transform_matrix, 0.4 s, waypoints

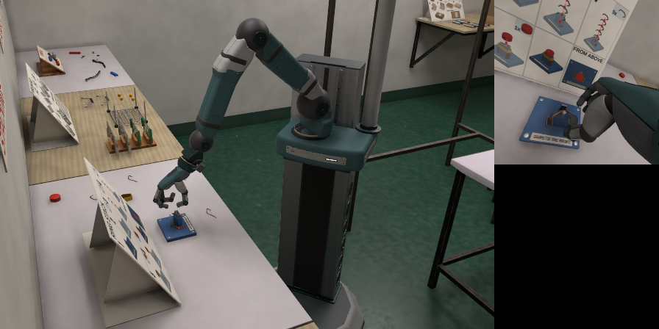R 474 -309 65, 16 19 -97, 52 -85 -8, 13, tips 17 28 106, 17 68 107, 6 43 74. Base. Camera 1541 435 916, -80 -37 -47, -42 91 2
matrix: 0.842 0.516 0.156 0.474 0.488 -0.853 0.188 -0.309 0.230 -0.082 -0.970 0.065; gripper: 0.013; thumb: 0.017 0.028 0.106; index: 0.017 0.068 0.107; middle: 0.006 0.043 0.074
base: 0.000 0.000 0.000

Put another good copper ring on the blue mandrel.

matrix: 0.784 0.612 0.104 0.477 0.597 -0.790 0.142 -0.301 0.169 -0.050 -0.984 0.075; gripper: 0.007; thumb: 0.017 0.030 0.106; index: 0.018 0.060 0.108; middle: 0.006 0.044 0.074
base: 0.000 0.000 -0.001
